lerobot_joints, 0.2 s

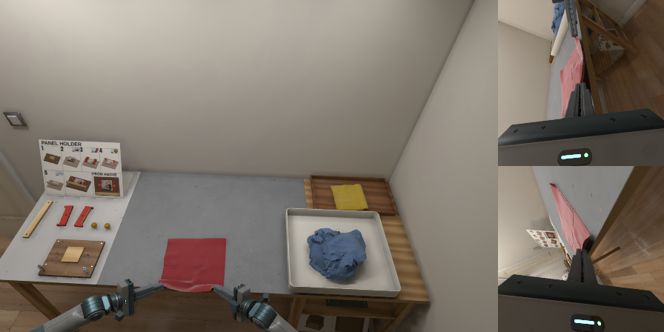R joints 18 50 -40 131 -133 37 -58, 530 -95 42, 54 75 -39, -58 0 -81, 2. L joints 19 59 -42 131 -129 27 -58, 526 145 41, 55 -74 -39, -59 0 -81, 2. Torso joints 639. Base. Camera -60 -236 1349, 71 3 -70, 5 -100 2
{"right_j1.pos": 18.3, "right_j2.pos": 49.6, "right_j3.pos": -39.7, "right_j4.pos": 131.2, "right_j5.pos": -132.7, "right_j6.pos": 36.7, "right_j7.pos": -58.0, "right_grip.pos": 1, "left_j1.pos": 18.7, "left_j2.pos": 59.4, "left_j3.pos": -42.5, "left_j4.pos": 130.6, "left_j5.pos": -128.7, "left_j6.pos": 27.5, "left_j7.pos": -57.7, "left_grip.pos": 2, "t1.pos": 638.9, "forward.pos": 0.0, "left.pos": 0.0, "turn_left.pos": 0.0}

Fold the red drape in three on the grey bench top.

{"right_j1.pos": 27.1, "right_j2.pos": 48.0, "right_j3.pos": -40.3, "right_j4.pos": 130.1, "right_j5.pos": -124.6, "right_j6.pos": 48.5, "right_j7.pos": -51.5, "right_grip.pos": 0, "left_j1.pos": 28.1, "left_j2.pos": 59.0, "left_j3.pos": -43.7, "left_j4.pos": 129.6, "left_j5.pos": -118.2, "left_j6.pos": 38.1, "left_j7.pos": -53.7, "left_grip.pos": 0, "t1.pos": 638.8, "forward.pos": 0.1, "left.pos": 0.0, "turn_left.pos": 0.0}
